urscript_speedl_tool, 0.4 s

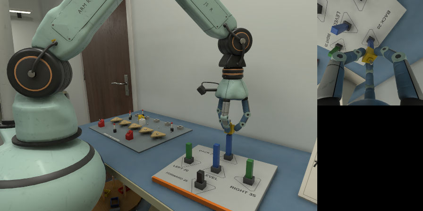R 214 221 613, -2 100 -1, 62 2 79, 22, tips 0 -20 147, 17 8 148, -17 8 147. Base. Camera 348, -1 23 97, 100 4 0

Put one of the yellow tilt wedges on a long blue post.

speedl(in_tool([0.000, 0.005, 0.024, 0.01, 0.02, 0.01]), a=5)
rq_move(241)
set_thumb([0.000, 0.000, 0.000])
set_index([0.000, 0.000, 0.000])
set_middle([0.000, 0.000, 0.000])
set_base([0.000, 0.000, 0.000])
